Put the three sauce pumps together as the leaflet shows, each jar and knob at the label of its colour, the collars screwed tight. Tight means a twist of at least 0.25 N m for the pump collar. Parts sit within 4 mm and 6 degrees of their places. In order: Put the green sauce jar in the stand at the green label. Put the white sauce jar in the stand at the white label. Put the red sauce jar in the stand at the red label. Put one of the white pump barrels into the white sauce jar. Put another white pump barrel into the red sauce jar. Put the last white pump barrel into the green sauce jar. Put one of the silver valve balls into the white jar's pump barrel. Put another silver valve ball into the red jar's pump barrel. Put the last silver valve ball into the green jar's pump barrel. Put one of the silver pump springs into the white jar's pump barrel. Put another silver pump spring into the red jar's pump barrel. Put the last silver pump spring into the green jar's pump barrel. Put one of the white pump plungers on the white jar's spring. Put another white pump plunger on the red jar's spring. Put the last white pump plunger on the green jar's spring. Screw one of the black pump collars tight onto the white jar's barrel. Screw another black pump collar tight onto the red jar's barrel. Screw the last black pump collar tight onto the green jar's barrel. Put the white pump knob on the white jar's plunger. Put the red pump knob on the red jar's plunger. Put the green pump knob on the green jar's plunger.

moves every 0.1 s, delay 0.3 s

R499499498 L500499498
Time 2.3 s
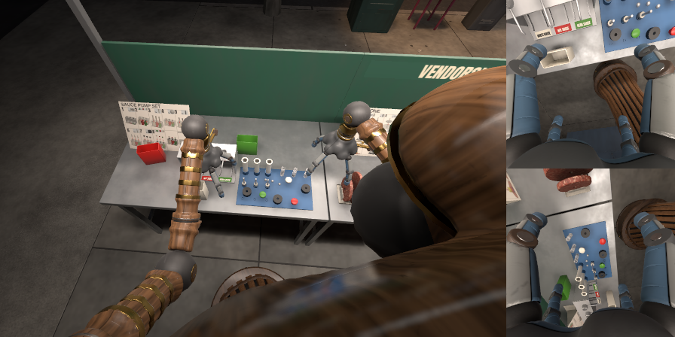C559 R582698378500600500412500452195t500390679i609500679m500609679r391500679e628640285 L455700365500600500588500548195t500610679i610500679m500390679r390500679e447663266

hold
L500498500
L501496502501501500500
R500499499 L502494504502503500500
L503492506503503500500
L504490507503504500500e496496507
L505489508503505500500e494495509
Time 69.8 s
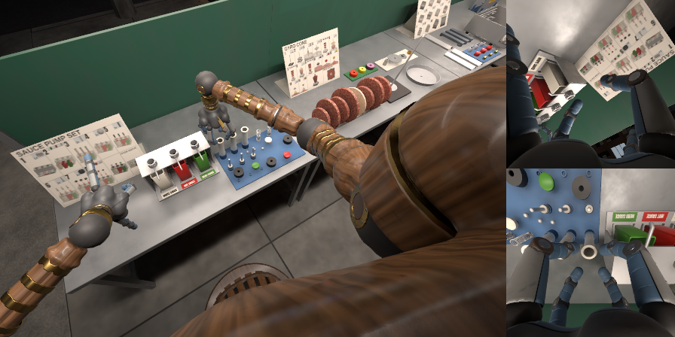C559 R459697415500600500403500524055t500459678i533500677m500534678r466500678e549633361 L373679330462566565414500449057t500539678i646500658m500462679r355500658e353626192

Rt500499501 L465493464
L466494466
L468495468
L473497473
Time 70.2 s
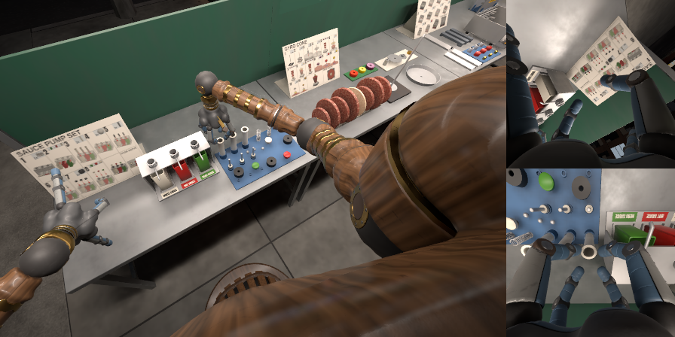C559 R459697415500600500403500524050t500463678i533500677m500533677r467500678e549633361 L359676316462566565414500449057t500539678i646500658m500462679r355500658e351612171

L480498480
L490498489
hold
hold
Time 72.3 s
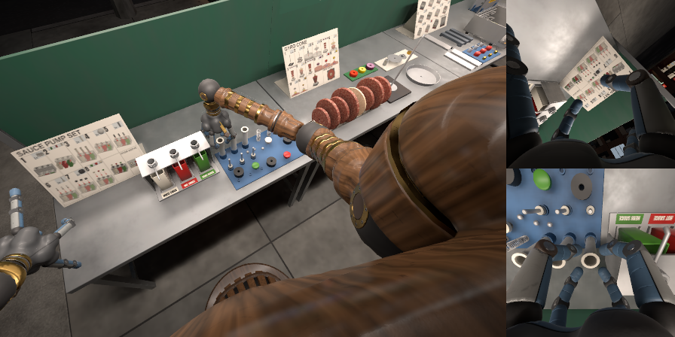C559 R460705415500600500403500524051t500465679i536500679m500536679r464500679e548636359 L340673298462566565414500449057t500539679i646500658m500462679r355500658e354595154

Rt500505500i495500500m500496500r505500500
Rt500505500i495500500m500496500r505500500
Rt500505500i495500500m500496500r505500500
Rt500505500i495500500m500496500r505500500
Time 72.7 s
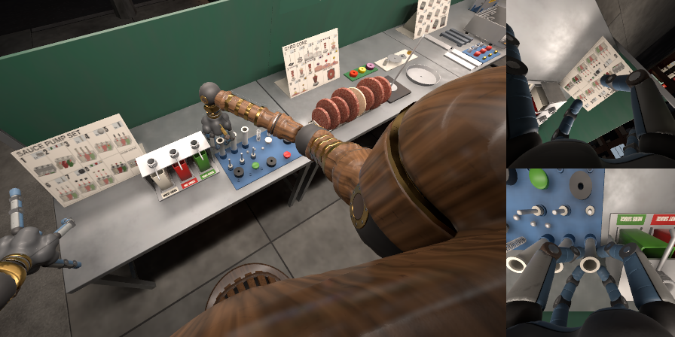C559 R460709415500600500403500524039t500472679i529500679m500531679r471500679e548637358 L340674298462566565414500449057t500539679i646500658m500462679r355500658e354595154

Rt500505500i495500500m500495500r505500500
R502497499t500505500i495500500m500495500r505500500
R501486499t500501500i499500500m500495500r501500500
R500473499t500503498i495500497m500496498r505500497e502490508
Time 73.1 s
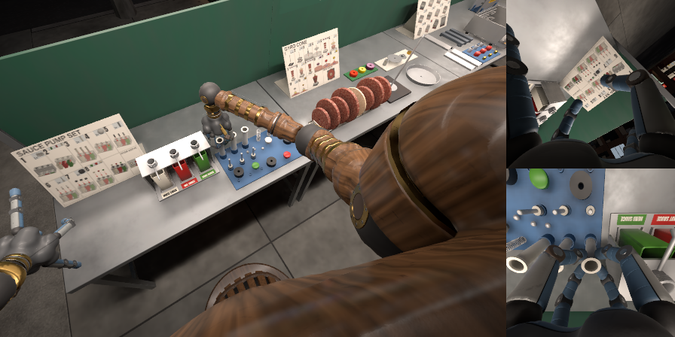C559 R460709415500600500403500524029t500477679i524500679m500527679r476500679e548637358 L340674298462566565414500449057t500539679i646500658m500462679r355500658e354595154

R500459499t500507496i489500494m500491495r511500494e502485512
R498450499t500511493i484500491m500486491r516500491e499483513
R494446497t500511494e494481514
R489447494e490479515
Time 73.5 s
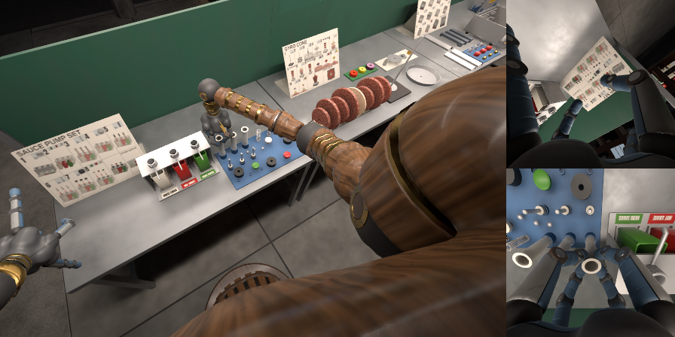C559 R460703415500600500403500524024t500480680i522500680m500524680r478500680e549635360 L340674298462566565414500449057t500539679i646500658m500462679r355500658e354595154

R484449490m500487493e488473518
R478453486e489462524
R472459483e486453526
R467464481e479457521
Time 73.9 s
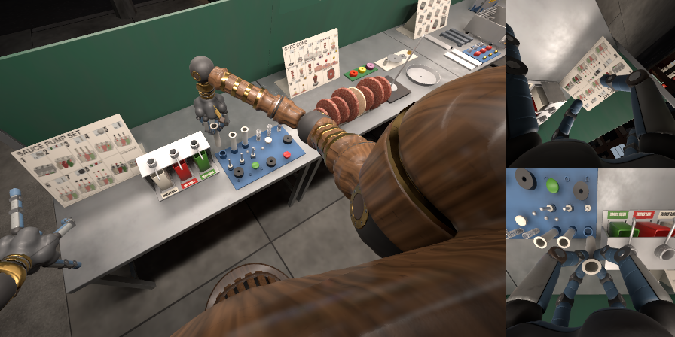C559 R457680414500600501403499524021t500481678i521500679m500523678r479500678e548628365 L340674298462566565414500449057t500539679i646500658m500462679r355500658e354595154

R462470479e470463515
R458476477e465468510
R455482477e459477503
R454486477e455486497
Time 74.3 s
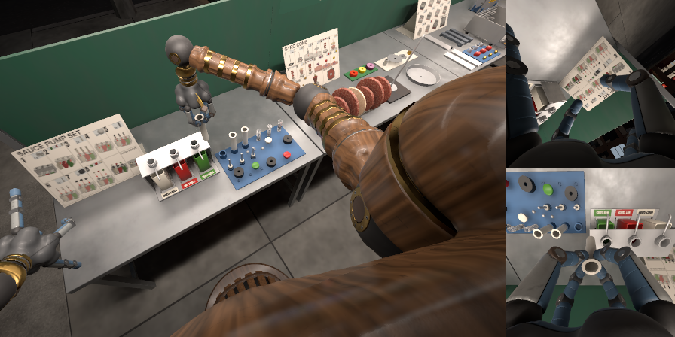C559 R446663408500600501403500524021t500481678i521500679m500523678r479500678e542610375 L340674298462566565414500449057t500539679i646500658m500462679r355500658e354596154

R454490476e455490493
R454494476e455490491
R455497475
R455499474
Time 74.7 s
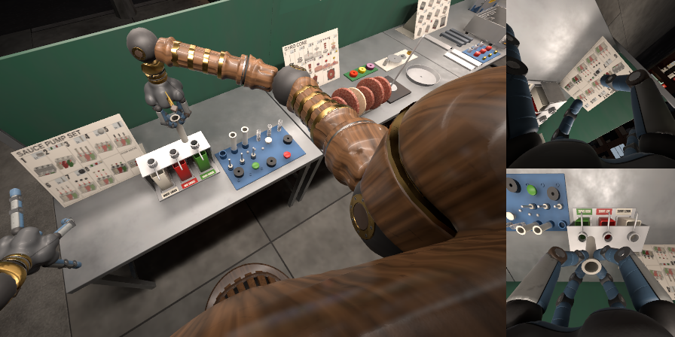C559 R427654398501600500403501524021t500481678i521500679m500523678r479500678e525600377 L340674298462566565414500449057t500539679i646500658m500462679r355500658e354596154

R456504475
R460511477
R475519485e474503485
R489524493e488506491 L502498500
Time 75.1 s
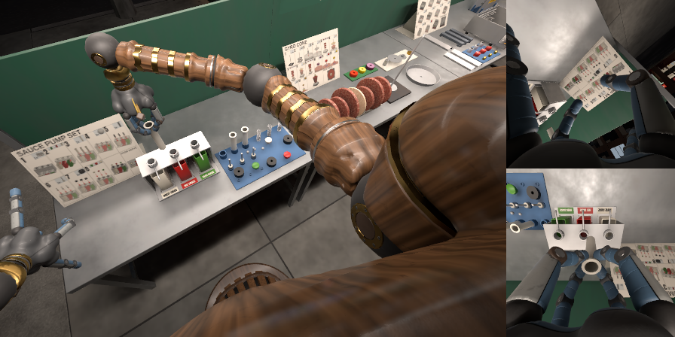C559 R403652385501600500403501524021t500481678i521500679m500523678r479500678e505596372 L340674298462566565414500449057t500539679i646500658m500462679r355500658e355595154

R499517498
R502507499
R503502500
hold
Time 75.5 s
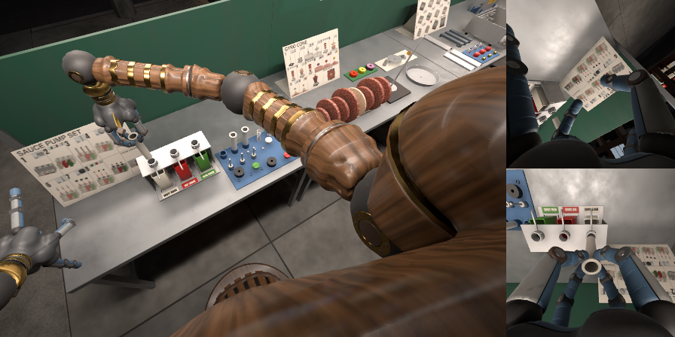C559 R390660379501600500403501524021t500481678i521500679m500523678r479500678e494597366 L341673298462566565414500449057t500539679i646500658m500462679r355500658e355595154

hold
R501499500
hold
hold
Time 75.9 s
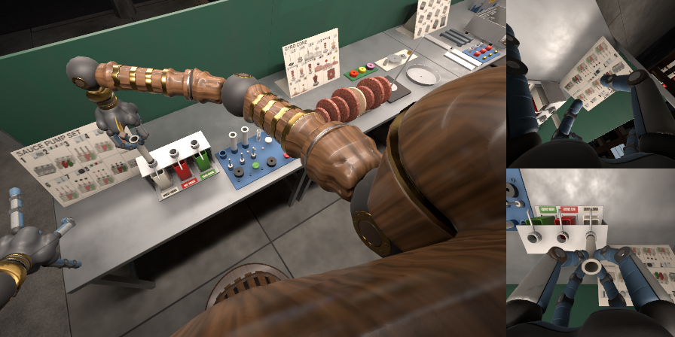C559 R390662378500600500403500524021t500481678i521500679m500523678r479500678e494598365 L341673298462566565414500449057t500539679i646500658m500462679r355500658e355595154

R502499499
hold
R502500500t500514492i478499487m500479489r522499487
R502501500t500518489i472499483m500474485r527499483
R502506500t500519489m500473484r528500483
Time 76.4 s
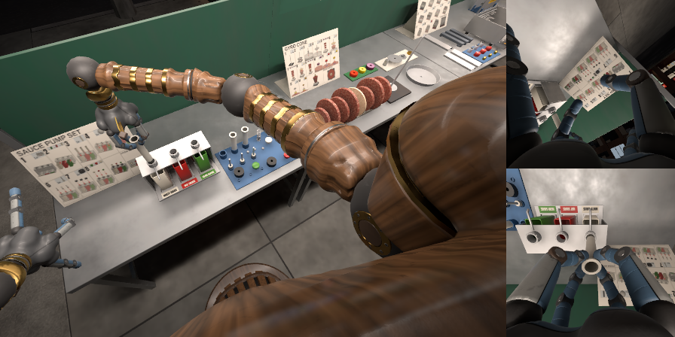C559 R390662378500600500403500524021t500481678i521500679m500523678r479500678e494598365 L341673298462566565414500449057t500539679i646500658m500462679r355500658e355595154

R502514500i472500483
R503524500
R504533500
R504539500e497515492
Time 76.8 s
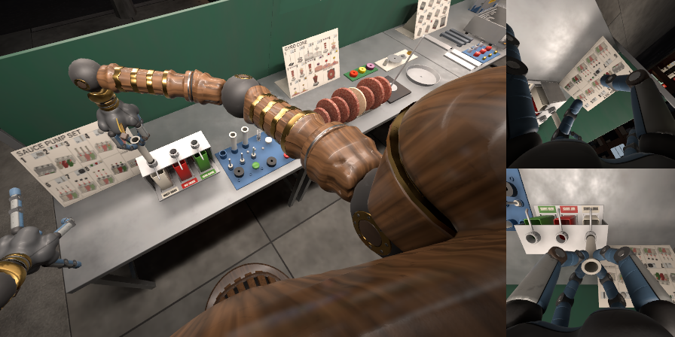C559 R390665379500600500403500524020t500482678i520500678m500522678r480500678e494599365 L341673298462566565414500449057t500539679i646500658m500462679r355500658e355595154

R503544499e496515490
R503541499t500510495i485500492m500486493r515500492
R503534498t500499500i499500500m500499500r501500500
R502521499i501500500m500501500r499500500
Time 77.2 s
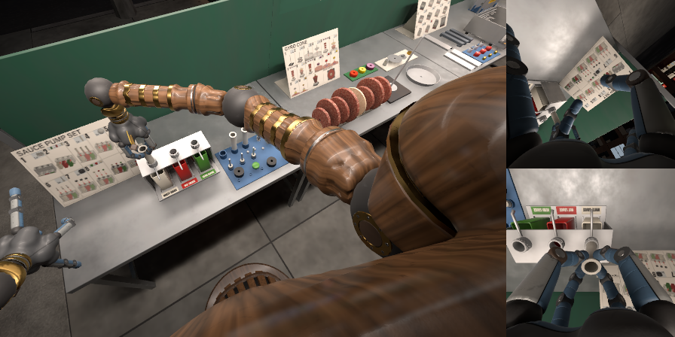C559 R391681379500600500403500524020t500482678i520500678m500522678r480500678e494605362 L341673298462566565414500449057t500539679i646500658m500462679r355500658e355595154

R502508499t500499500i501500500m500501500r499500500
R502500500t500499499i501500499m500501499r499500499
Rt500498499i502500499m500502499r498500499
Rt500490500i509500500m500509500r491500500
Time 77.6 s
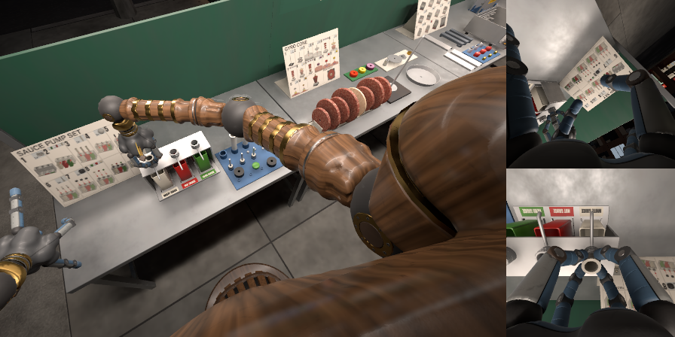C559 R391694379500600500403500524024t500480679i522500679m500524679r478500679e493611358 L341673298462566565414500449057t500539679i646500658m500462679r355500658e355595154

Rt500486500i514500500m500515500r487500500
Rt500488501i511500501m500512501
Rm500506500
R503496500m500500501
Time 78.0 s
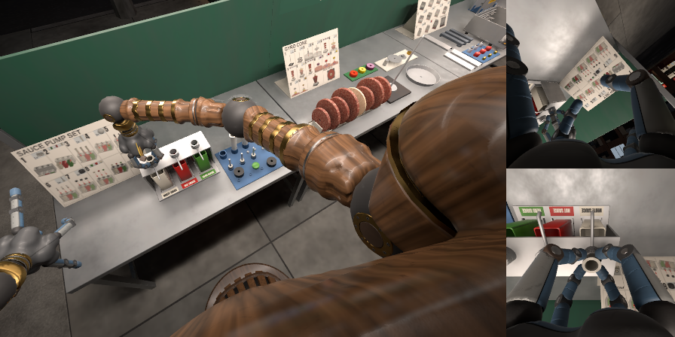C559 R391694379500600500403500524036t500473678i527500678m500529678r473500678e493611358 L341673298462566565414500449057t500539679i646500658m500462679r355500658e355595154

R508488502m500498501
R515482506t500499500i501500500m500499501r499500501
R529486513e524498515
R541493520
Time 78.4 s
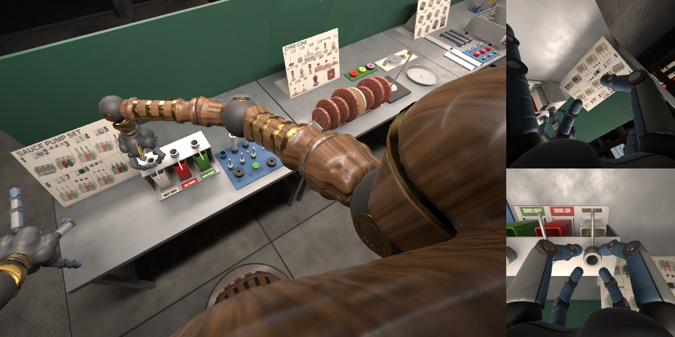C559 R392693379500600500403500524053t500464679i535500679m500538679r464500678e494611359 L341673298462566565414500449057t500539679i646500658m500462679r355500658e355595154

R546497524
R548499524
R548499524e538504511
R547499524e537501510
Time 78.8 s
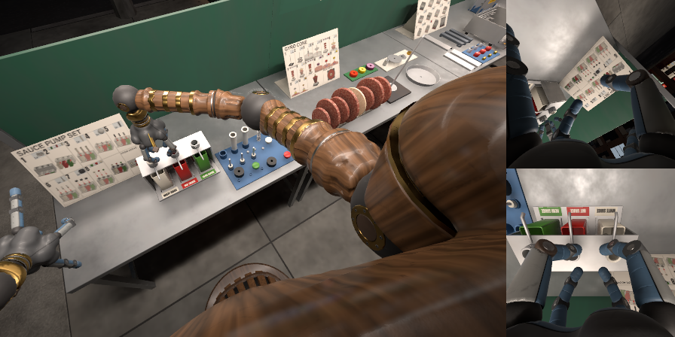C559 R403688385500600501403499524053t500464679i536500679m500537679r463500679e506612366 L341673298462566565414500449057t500539679i646500658m500462679r355500658e355595154

R546498525e535500508
R546498525
R546498525
R547498524
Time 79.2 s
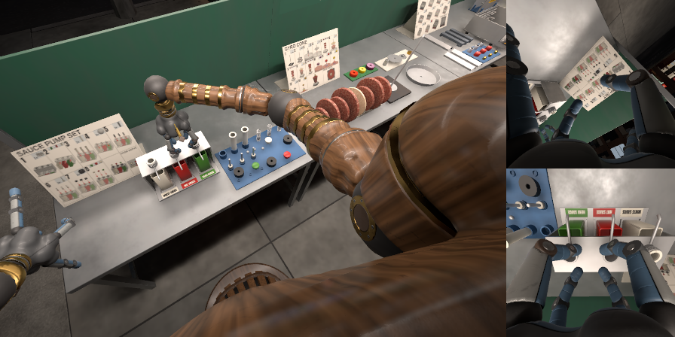C559 R423688396499600500403499524053t500464679i536500679m500537679r463500679e525614370 L340673298462566565414500449057t500539679i646500658m500462679r355500658e354595154

R548498523e534498503
R548499523e533497502
R548499523e532498500
R547501522e530498499
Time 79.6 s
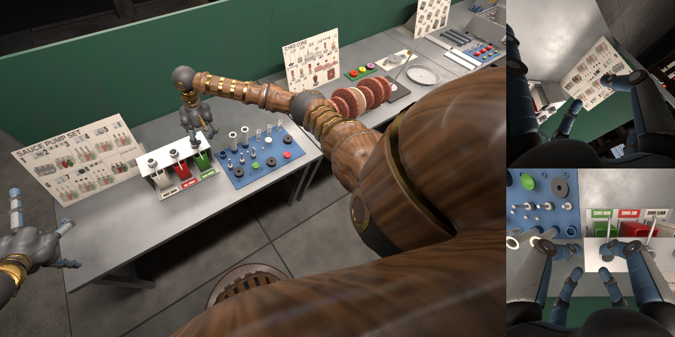C559 R443687407500600500403499524053t500464679i536500679m500537679r463500679e543616372 L340673298462566565414500449057t500539679i646500658m500462679r355500658e354595154

R544507522
R538514520
R524521512
R510523504
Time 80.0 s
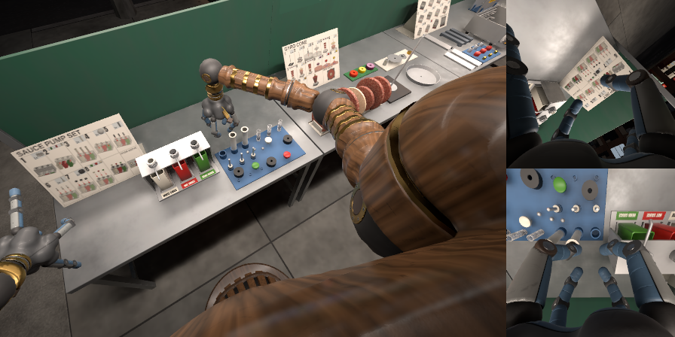C559 R464688418500600500403500524053t500464679i536500679m500537679r463500679e559615372 L340673298462566565414500449057t500539679i646500658m500462679r355500658e354595154

R503515500
R501504499
hold
R501499499
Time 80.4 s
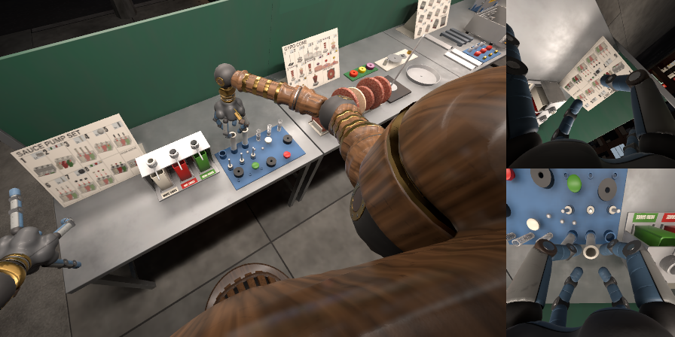C559 R475697424500600500403500524053t500464679i536500679m500537679r463500679e564619369 L340673298462566565414500449057t500539679i646500658m500462679r355500658e354595154

hold
hold
R501506499
R501513498
R501517497
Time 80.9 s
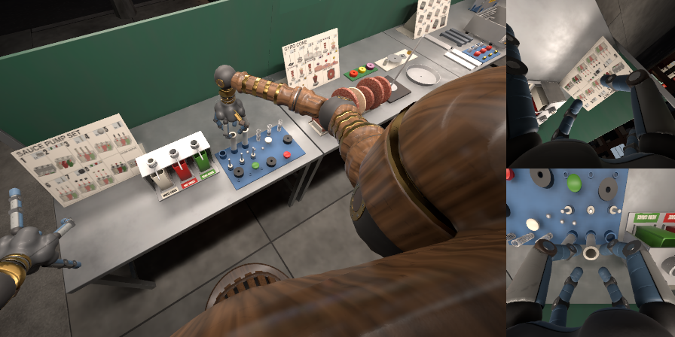C559 R475697424500600500403500524053t500464679i536500679m500537679r463500679e564619369 L340673298462566565414500449057t500539679i646500658m500462679r355500658e354595154

R501517498501499500500t500503500i497500500m500496500r504500500e495504498
R501517499t500506500i494500500m500494500r506500500e495503499
R501515500m500494500r506500500
R501509499t500506500i494500500m500494500r506500500
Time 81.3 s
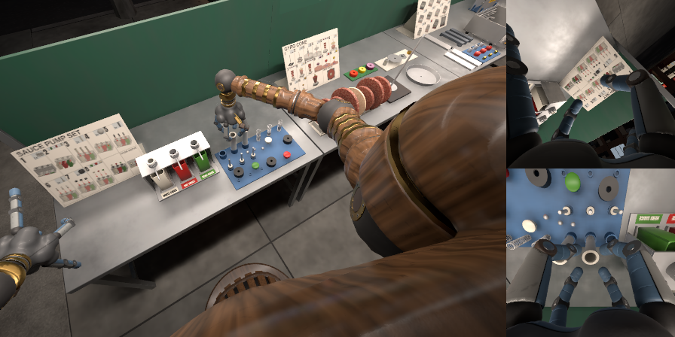C559 R475703423500600500403500524053t500464679i536500679m500537679r463500679e563622368 L340673298462566565414500449057t500539679i646500658m500462679r355500658e354595154

Rt500505500i494500500m500494500r506500500
Rt500505500i494500500m500494500r506500500
Rt500506499i494500499m500493499r507500499
R501500500t500505499i494500499m500493499r507500499
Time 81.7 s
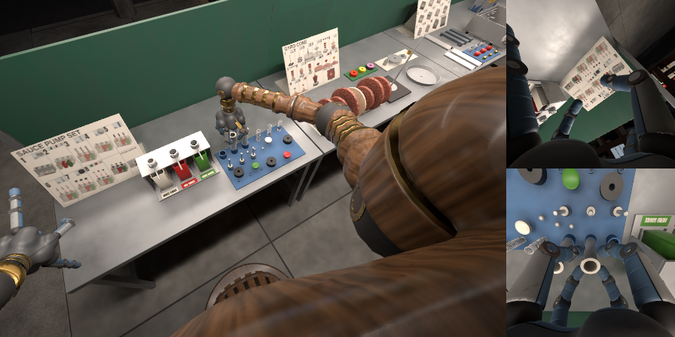C559 R475709423500600500403500523041t500470679i531500679m500531679r470500680e562623367 L340673298462566565414500449057t500539679i646500658m500462679r355500658e354595154

Rt500505500i494500500m500494500r506500500
Rt500504500m500495500r505500500
R501497499t500501499i497500498m500497498r504500498
R502488499t500504496i492500494m500491494r509500494
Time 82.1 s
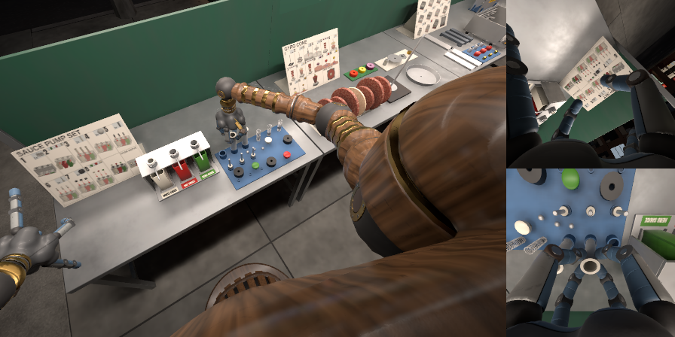C559 R475709423500600501403500523026t500477678i524500679m500523679r477500679e562623367 L340673298462566565414500449057t500539679i646500658m500462679r355500658e354595154

R502475499t500508494i486500491m500486491r514500491
R500462498t500509495r514500492
R496454497e501481511
R488454494e493479513
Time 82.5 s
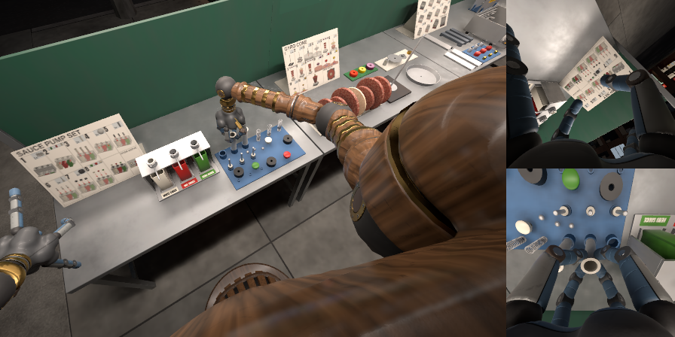C559 R475708423500600501403500523024t500478679i522500679m500522679r479500680e563623368 L340673298462566565414500449057t500539679i646500658m500462679r355500658e354595154

R479457490e485481512
R471463486e478484511
R467466483e474486510
R466469481e472487508
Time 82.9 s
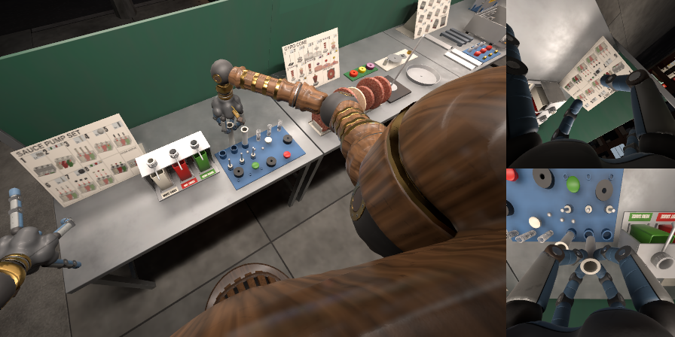C559 R473691422500600501403500524022t500479677i521500678m500520678r480500678e564616371 L340673298462566565414500449057t500539679i646500658m500462679r355500658e354595154

R466469480e470487507
R465471480e468486507
R463472481e466486506
R461476480e462487504
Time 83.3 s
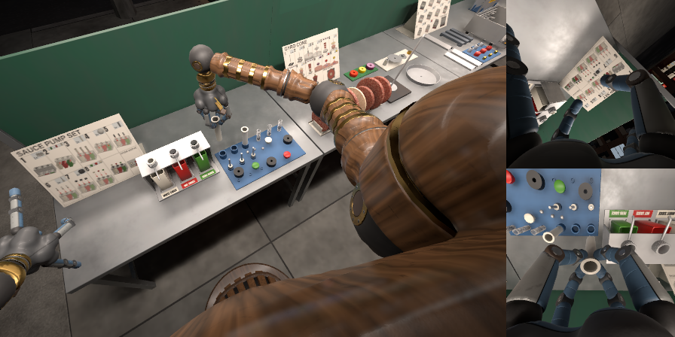C559 R457673415500600501403500524022t500479677i521500678m500520678r480500678e555609375 L340673298462566565414500449057t500539679i646500658m500462679r355500658e354595154

R458480479e460488501
R457486478e458490498
R457493477e458493495
R458497478500501501500e458493494
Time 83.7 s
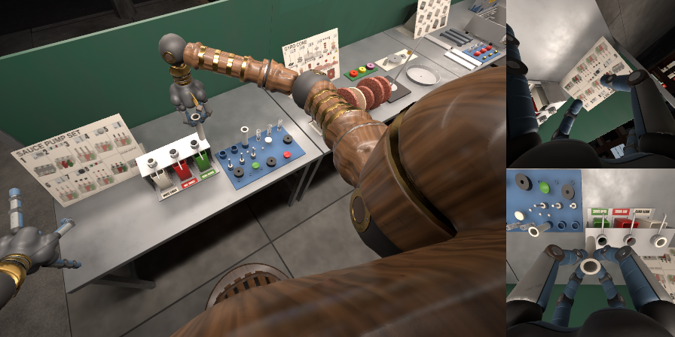C559 R440661406500600501403500524022t500479677i521500678m500520678r480500678e540603378 L340673298462566565414500449057t500539679i646500658m500462679r355500658e354595154

R461500479
R472508484
R484514490
R495511496
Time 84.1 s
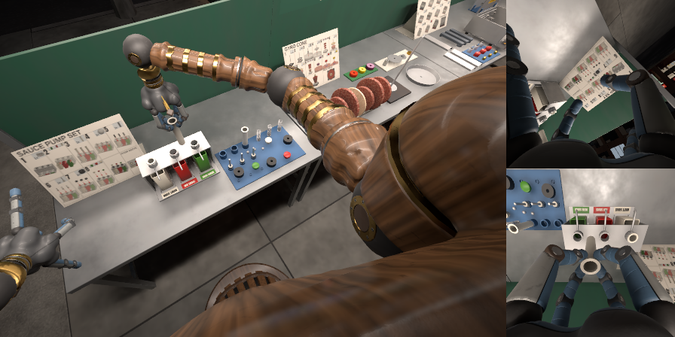C559 R420658396501600500403501524022t500479677i521500678m501520678r480500678e522600376 L340674298462566565414500449057t500539679i646500658m500462679r355500658e355595154

R501505500
R503502500
hold
hold
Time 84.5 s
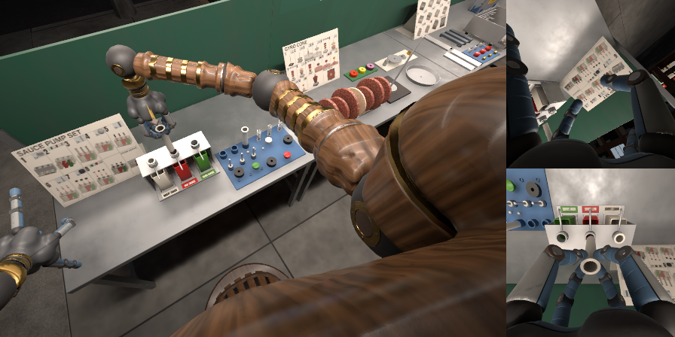C559 R411662391501600500403500524022t500479677i521500678m501520678r480500678e514601373 L341674298462566565414500449057t500539679i646500658m500462679r355500658e355595154

R501499500
hold
Rm499488494
hold
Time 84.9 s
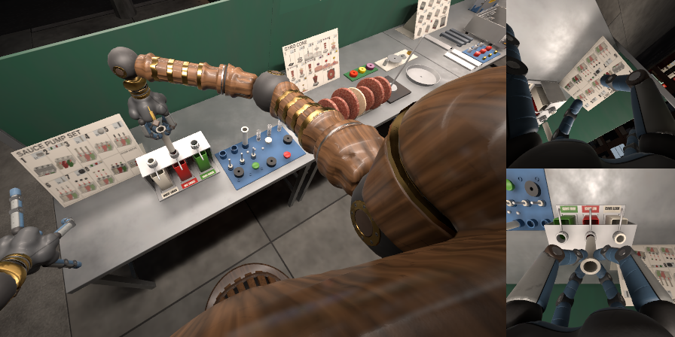C559 R411663391500600500403500524022t500479677i521500678m501520678r480500678e514602373 L340673298462566565414500449057t500539679i646500658m500462679r355500658e354595154

hold
R503501500t500513493i480500489m499481489r521500488
R503504500t500517490i474500484m499475484r527500483
R503511500t500517490m499474484
R503519499
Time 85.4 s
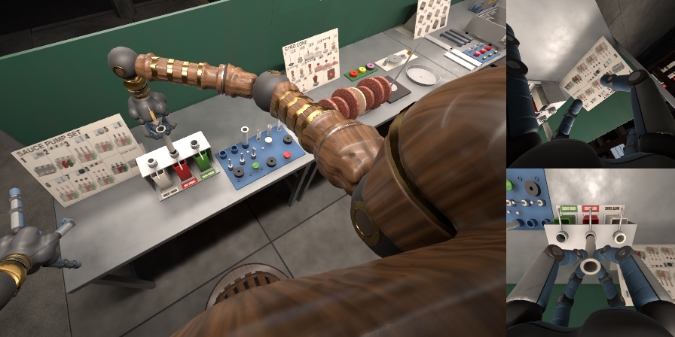C559 R411663391500600501403500524022t500479677i521500678m500520678r480500678e514601373 L340673298462566565414500449057t500539679i646500658m500462679r355500658e355595154

R502529498r527500483
R501537498e495513493
R501543499e495514492
R502544499t500513493i480500489m500481489r521500488
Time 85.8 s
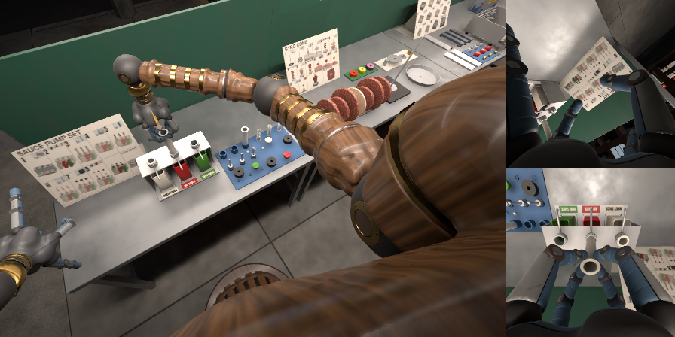C559 R412670392500600500403500524020t500479677i520500677m500520677r480500678e515604372 L340673298462566565414500449057t500539679i646500658m500462679r355500658e355595154

R503537499t500505498i493500497m500493497r507500497
R503527499t500499500i501500500m500501500r499500500
R502514498t500499500i501500500m500501500r499500500
R502504499t500498499i501500499m500501499r499500499
